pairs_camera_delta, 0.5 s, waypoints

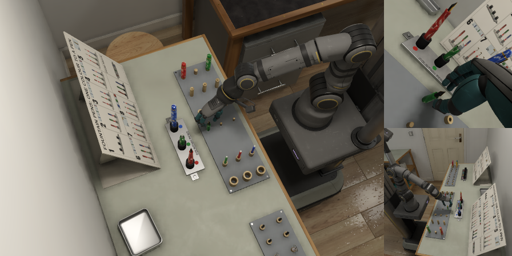R 56 -22 1372, -5 43 90, -92 33 -21, 28, tips 13 19 105, 17 60 105, 3 60 105. Base. Camera 2148, 3 -43 -90

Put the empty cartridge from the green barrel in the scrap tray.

position x=-29 y=+2 z=-61 rotation rx=+0.2 ry=+0.3 rz=-0.2 grip=+1 thumb thumb_x=+0 thumb_y=-1 thumb_z=+0 index index_x=+0 index_y=+1 index_z=+0 middle middle_x=+0 middle_y=+0 middle_z=+0 | base forward=+0 left=+0 turn_left=+0.0
